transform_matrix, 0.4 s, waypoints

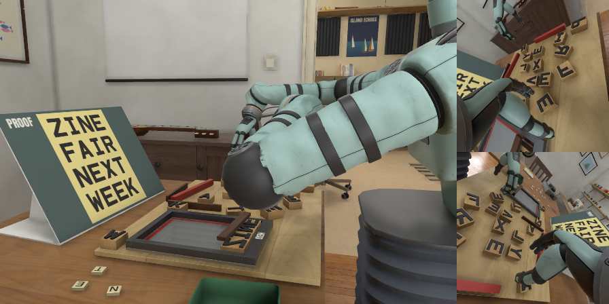R 517 -319 122, 0 0 -100, 36 93 0, 52, tips 13 7 105, 18 71 105, 3 71 105. L 376 -68 82, -8 8 -99, -77 62 12, 72, tips 13 3 105, 18 -81 106, 4 -82 105. Base. Camera 261 720 313, 28 -94 -17, -96 -29 0
right matrix: -0.932 0.363 0.003 0.517 0.363 0.932 0.000 -0.319 -0.003 0.001 -1.000 0.122; gripper: 0.052; thumb: 0.013 0.007 0.105; index: 0.018 0.071 0.105; middle: 0.003 0.071 0.105
left matrix: -0.628 -0.774 -0.085 0.376 -0.778 0.623 0.079 -0.068 -0.009 0.116 -0.993 0.082; gripper: 0.072; thumb: 0.013 0.003 0.105; index: 0.018 -0.081 0.106; middle: 0.004 -0.082 0.105
base: 0.000 0.000 0.000

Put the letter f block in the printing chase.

right matrix: -0.932 0.363 0.003 0.517 0.363 0.932 0.001 -0.319 -0.003 0.002 -1.000 0.122
left matrix: -0.819 -0.573 -0.025 0.359 -0.574 0.818 0.032 -0.137 0.002 0.041 -0.999 0.083
